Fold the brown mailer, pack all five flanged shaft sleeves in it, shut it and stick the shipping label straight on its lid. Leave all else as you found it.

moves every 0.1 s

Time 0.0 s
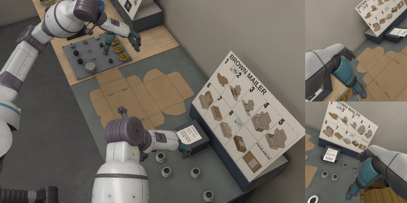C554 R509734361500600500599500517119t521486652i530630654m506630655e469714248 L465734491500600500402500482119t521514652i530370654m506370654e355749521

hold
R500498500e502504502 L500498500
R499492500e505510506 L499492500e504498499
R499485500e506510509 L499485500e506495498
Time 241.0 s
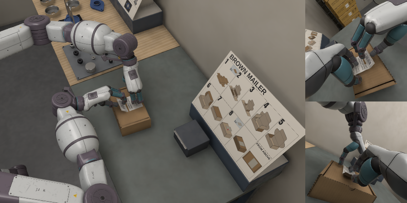C554 R462773446561577519575436519021t522537653i530578655m506578654e455752325 L476777461495599512457487589040t522472653i530412654m505411654e369732520

R499500499e501499500
R497500498
R498500498
R500501499
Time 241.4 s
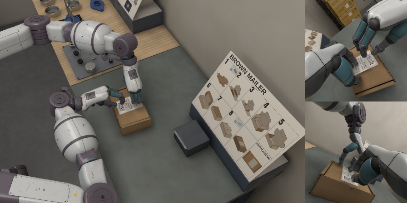C554 R460772445561577519575436519020t522538654i530578655m506578654e455752325 L476777461495599512457487589041t522472653i530411655m505411655e369732520

hold
Lm500492502
Li501480501
hold
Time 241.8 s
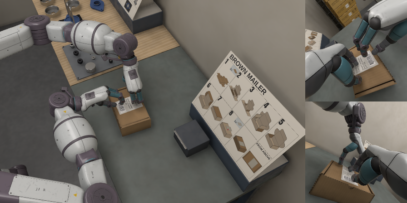C554 R459772445561577519575436519020t522538654i530578655m506578654e455752325 L476777461495599512457487589041t522472653i530411655m505411654e369732520

Lm501493503
R504502501
R505503501
R505503501
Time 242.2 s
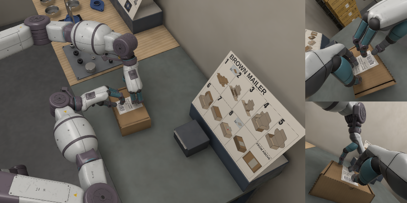C554 R460773445561577519575436519020t522538654i530578655m506578654e455752325 L476777461495599512457487589040t522472653i530412654m506411654e369732520

Li500480502
hold
hold
R500495491
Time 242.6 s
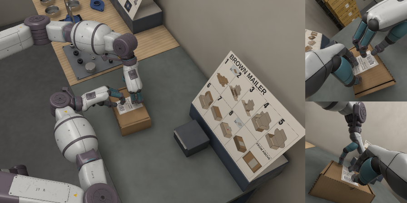C554 R460773445561577519575436519020t522538654i530578655m506578654e455752325 L476777461495599512457487589040t522472653i530412655m506411655e369732520

R499489481e503491483
R508487469e503486467
R520489460t500498500i500501500m500501501e500484450 L500517499
R526491455500498501500t500495500i500505500m500505501e496480438 L500504499m500494502
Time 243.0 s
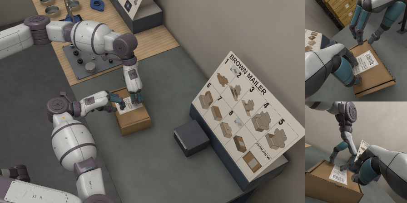C554 R462767432561577519575436519020t522538654i530578655m506578654e455747311 L476777461495599512457487590041t522472653i530411655m506411655e369732520

R527492455499495502500t500492500i500508500m500508501 L497490498i500481501
R527493456498491503500t500490500i500510500m500510500e480483421 L489489494i500489500m500497501
R526493457497487503500t500489500i500511500m500511500e468489416 L479491492i500508499m500504499
R524494457497484504500t500488500i500511500m500511500e459488415 L480503494i500516499m500506498
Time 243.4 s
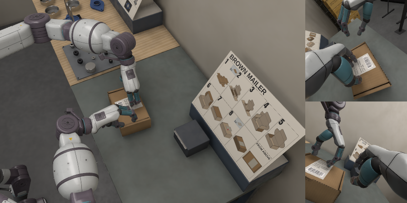C554 R474764413555580524574440530041t522527654i530589655m506589655e446740278 L471773458493599514458484589052t522472653i530395656m506406657e367730522

R526495456497483504500t500490500i500509500m500509500e455480420 L490511497i500516499
R530496455497483504500e456466428 L498517499i500510499m500503499
R530496455497483504500 L501517500
R520496469498488503500 L500502501
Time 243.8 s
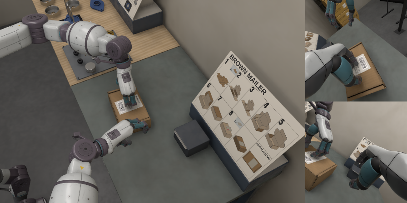C554 R484761394544584531567447551060t522518654i530598655m506598655e427726248 L469777457493599514458485589039t522472653i530412654m506413654e365732523

L497489501
L487486497
L475492491e485495511
L476504490
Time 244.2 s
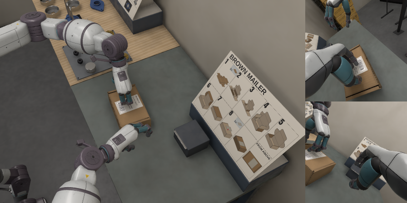C554 R486761391541585533566448554060t521518654i530598655m506598655e425723245 L463774456493599514458484589040t522472653i530412655m506412655e362731526

L488510494
L497516498
L500516500
R501501500 L500502501
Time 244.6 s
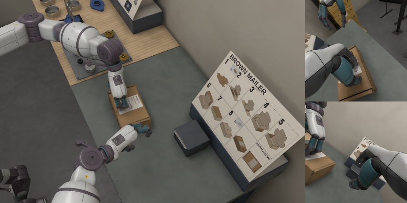C554 R486761391541585533566448554060t521518654i530598655m506598655e425723245 L459778454493599514458485589039t522472653i530413654m506413654e360733526

L499487502
L497474511499498499500m500499500
L494467524497495498500t500502500i500498500m500498500e481485514
L489474538495492497500t500505500i500495500m500495500e468490519
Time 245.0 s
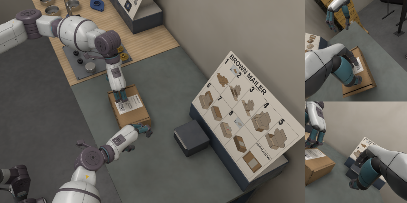C554 R486761390541585533566448554060t521518654i530598655m506598655e425723245 L458768459494599512454487588041t522472653i530412655m506411655e356729530

L486483546494491496500t500509500i500492500m500492500e459497520
L484491551493490496500t500508500i500492500m500492500e453502519
L485491551493490495500e453502517
L484492550493490495500e455501514
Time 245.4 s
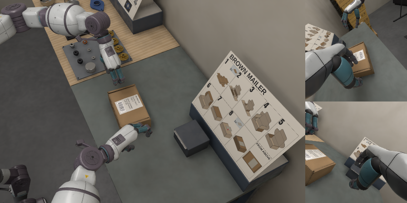C554 R486761391541585533566448554060t521518654i530598655m506598655e424723245 L452762480500600501442499581058t521481653i530403655m506403655e337729538

L484492548493490496500e457499512
L490494533496493497500e473499507
L496499513
hold
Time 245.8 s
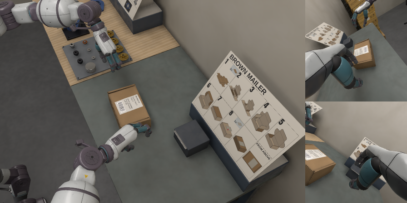C554 R485761391541585533566448554060t521518654i530598655m506598655e424723245 L448760494505600495434507575059t521482653i530402655m506402655e325729542

hold
hold
hold
hold
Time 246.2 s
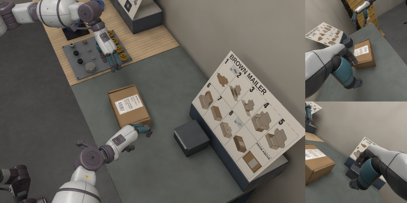C554 R486761391541585533566448554060t521518654i530598655m506598655e425723245 L448760494504600495434507575059t521482653i530402655m506402655e325729542

R498499500
R497499500 L500501500
hold
hold
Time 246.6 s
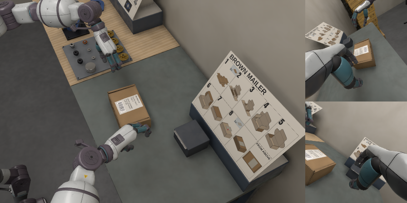C554 R485761391541585533566448554060t521518654i530598655m506598655e424723245 L448760494504600495434507575059t521482653i530402655m506402655e325729542

hold
hold
hold
hold
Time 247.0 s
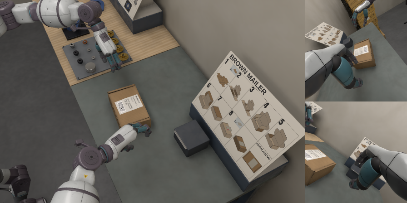C554 R485761391541585533566448554060t521518654i530598655m506598655e424723245 L448760494504600495434507575059t521482653i530402655m506402655e325729542

hold
hold
hold
hold
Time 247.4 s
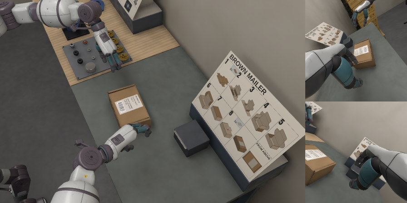C554 R485761391541585533566448554060t521518654i530598655m506598655e424723245 L448760494504600495434507575059t521482653i530402655m506402655e325729542

done
